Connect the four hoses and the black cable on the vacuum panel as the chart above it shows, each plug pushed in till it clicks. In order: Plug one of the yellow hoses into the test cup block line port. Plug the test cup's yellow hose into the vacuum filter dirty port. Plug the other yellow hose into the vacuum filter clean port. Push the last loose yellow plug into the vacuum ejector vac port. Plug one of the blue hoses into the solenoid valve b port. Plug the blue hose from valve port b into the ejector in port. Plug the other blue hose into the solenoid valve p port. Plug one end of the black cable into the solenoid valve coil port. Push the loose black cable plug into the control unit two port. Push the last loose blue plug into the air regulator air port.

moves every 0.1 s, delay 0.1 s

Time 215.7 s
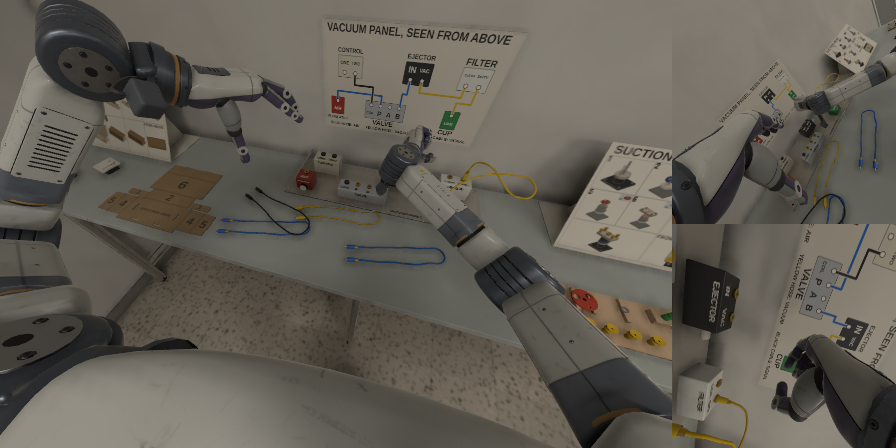C552 R571603399588536531472488595011t517528606i517566607m506544574r490540566l478539559e581594291 L472556343527594521425534444096t515512623i521394624m504394625r487393622l472396602e382571298 E514552

B502519563
B503518559
B503514549
B502510535
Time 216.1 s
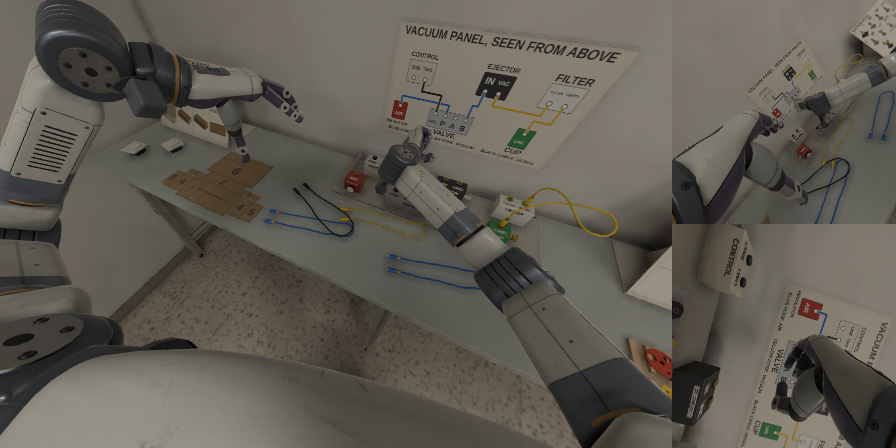C552 R571603399588536530472488595011t517528606i517566607m506544574r490540566l478539559e583594291 L473557343528594521425535444096t515512623i521394624m504394625r487393622l472396602e384571297 E514552

B501504516
hold
hold
hold
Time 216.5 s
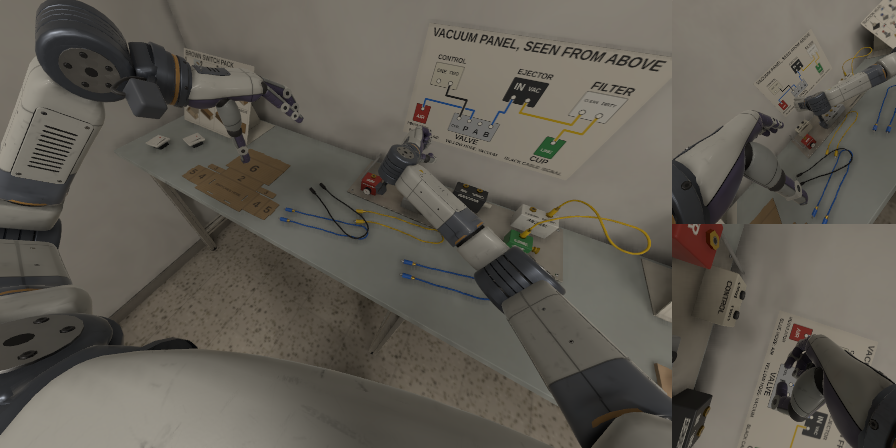C552 R571603399588536530472488595011t517528606i517566607m506544574r490540566l478539559e580594293 L473557343528594521425535444096t515512623i521394624m504394625r487393622l472396602e381571295 E514552

hold
hold
hold
hold
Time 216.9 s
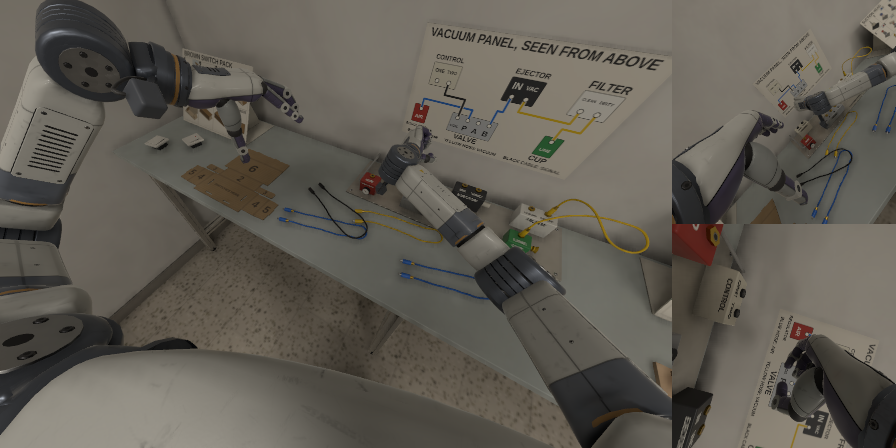C552 R571603399588536531472488595011t517528606i517566607m506544574r490540566l478539559e580594293 L473557343528594521425535444096t515512623i521394624m504394625r487393622l472396602e382571295 E514552

hold
E494499
E473494
E443487
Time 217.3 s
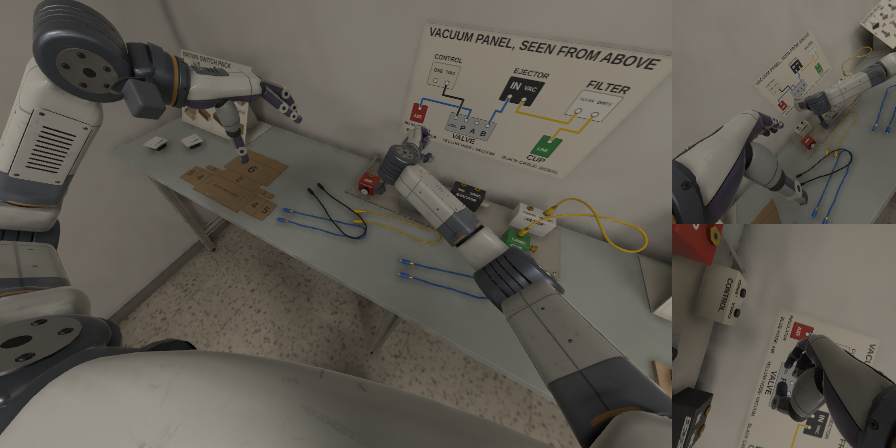C552 R566603401587536533469488594011t517528606i517566607m506544574r490540566l478539559e578595295 L469557342527594521427534441096t515512623i521394624m504394625r487393622l472396602e379571291 E512552

E417480
E406478
E418481
E448488
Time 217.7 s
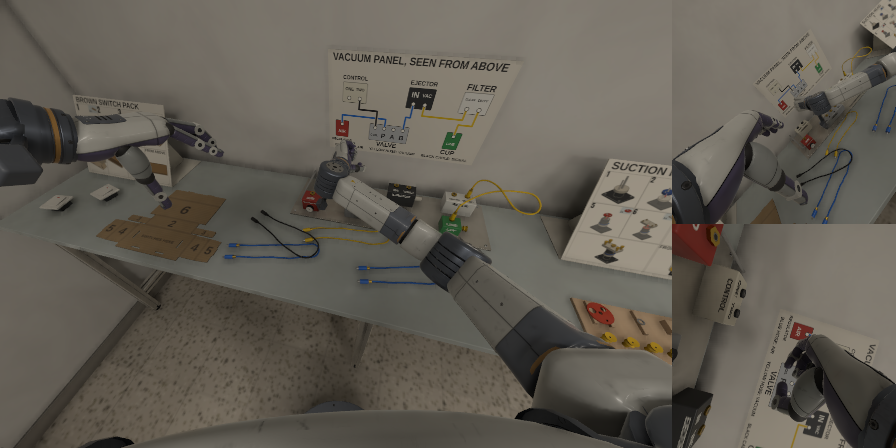C548 R510604411572536559441488580011t517528606i517566607m506544574r490540566l478539559e554596314 L436558325519594529449534422096t515512623i521394624m504394625r487393622l472396602e367572249 E494548

hold
hold
hold
hold
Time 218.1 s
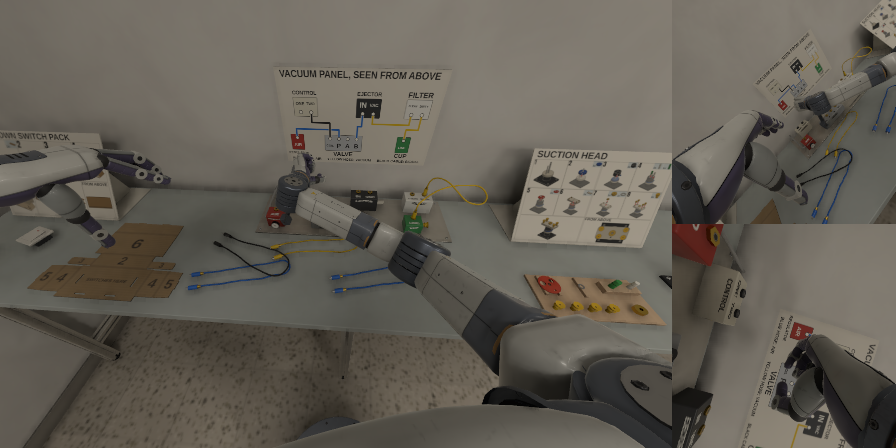C546 R486605410564536568431488572011t517528606i517566607m506544574r490540566l478539559e543597320 L425559315515594531459535415096t515512623i521394624m504394625r487393622l472396602e365573231 E487546

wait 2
R495500494496501504500
R491500488492501508500
R485501482487501513500
R483504479484502516500
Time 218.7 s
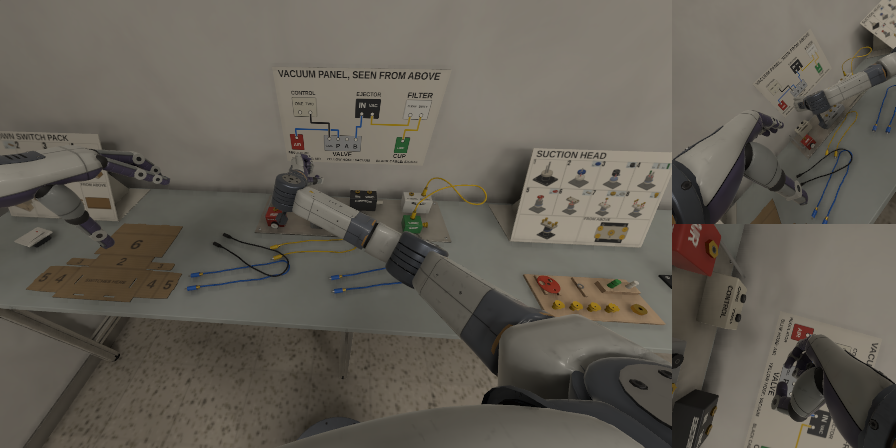C546 R484605407562546564433488573011t517528606i517566607m506544574r490540566l478539559e541597319 L425559315515594531459534415096t515512623i521394624m504394625r487393622l472396602e365573230 E487546

R482508478483503518500
R482510478483503518500
R483512479483503518500
R484513479483503519500
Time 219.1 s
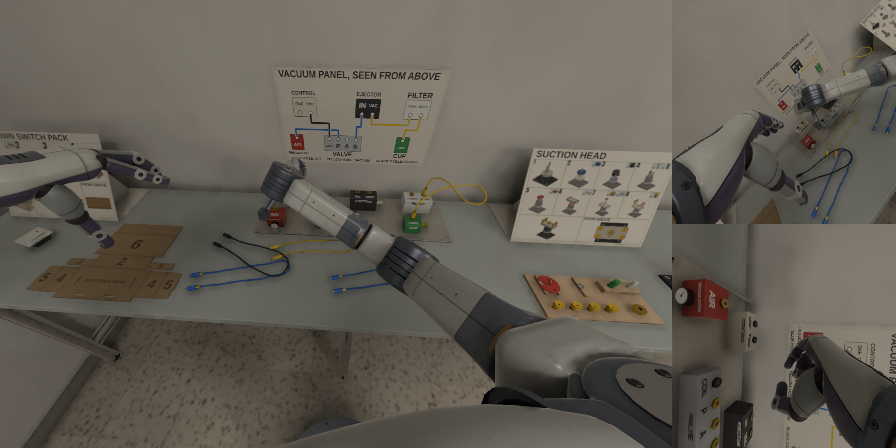C546 R477609398551571549438490578011t517528606i517566607m506544574r490540566l478539559e537599317 L425559315515594531459534415096t515512623i521394624m504394625r487393622l472396602e365573231 E487546

R485516480483503519500e496506494
R485517481484503519500e503504498
R486518482485503519500e504507496
R487520482485502519500
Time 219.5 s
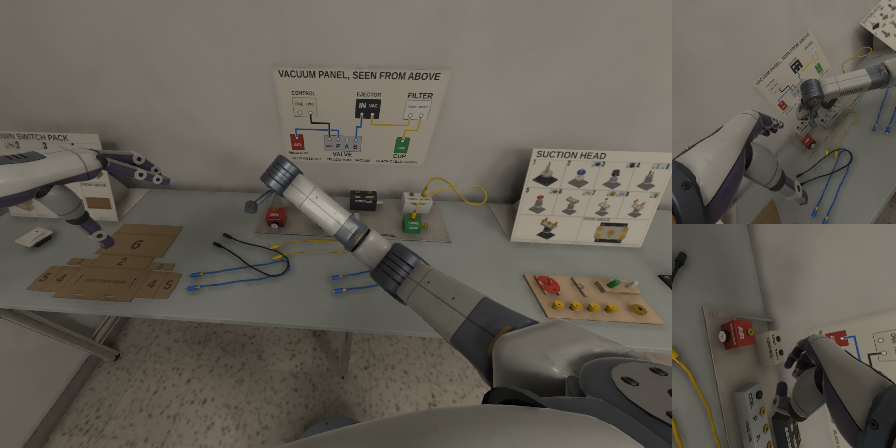C546 R468617388527593525444494582011t517528606i517566607m506544574r490540566l478539559e535602314 L425559315515594531459535415096t515512623i521394624m504394625r487393622l472396602e365573231 E487546

R487521483485502520500e503515489
R488523484485503520500e510512493
R490524486486503520500e517510496
R491526487486503521500e521510497
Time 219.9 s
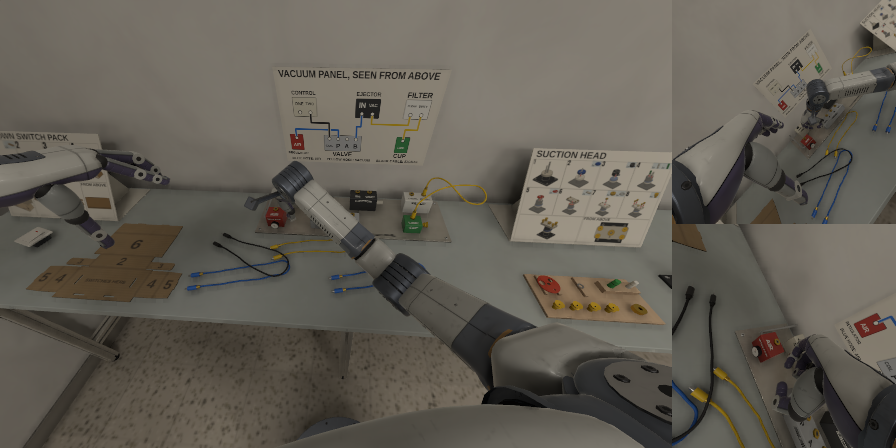C546 R463625380503600506447497585011t517528606i517566607m506544574r490540566l478539559e537606311 L425559315515594531459535415096t515512623i521394624m504394625r487393622l472396602e366573231 E487546

R492529488486503521500e520512494
R493529490487502520500e514515489
R495527493491501515500
R497522496495501509500
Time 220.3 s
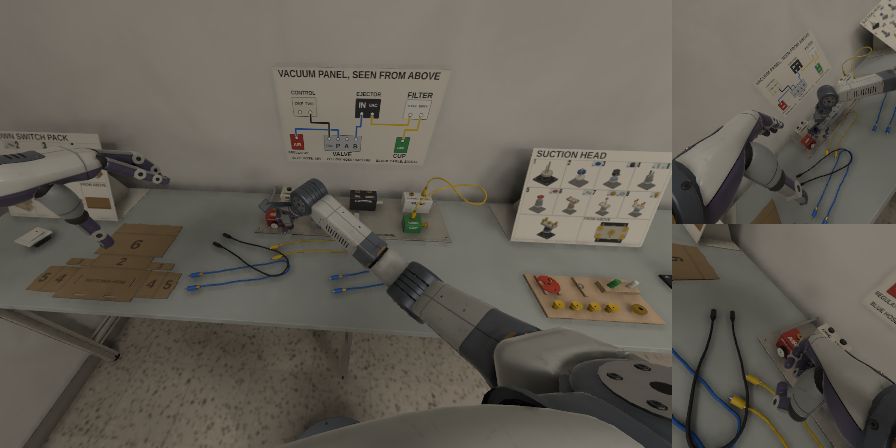C546 R458637374475596486451500587011t517528606i517566607m506544574r490540566l478539559e544611308 L425559315515594531459534415096t515512623i521394624m504394625r487393622l472396602e365573231 E487546

R498513498
hold
R500500500500500500500
R500500500
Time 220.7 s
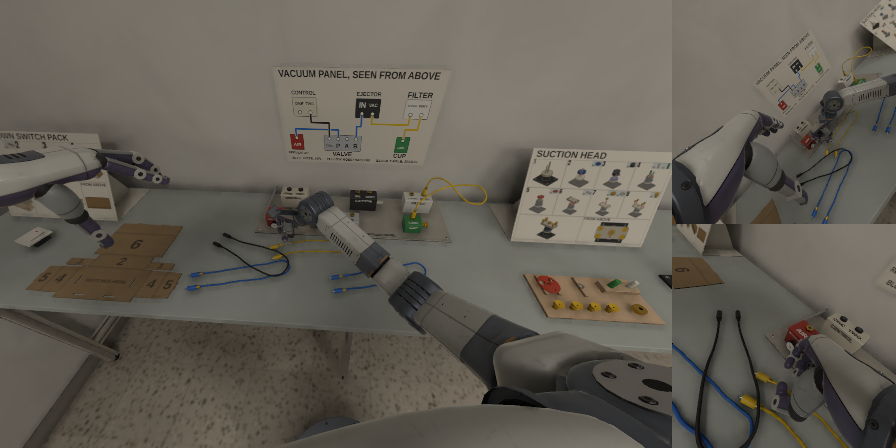C546 R457643373467593482452500588011t517528606i517566607m506544574r490540566l478539559e545614306 L425559315515594531459534415096t515512623i521394624m504394625r487393622l472396602e365573231 E487546

hold
R497503500t501500500
R492509499500501500500
R488514497500502500500
R487517497500503500500
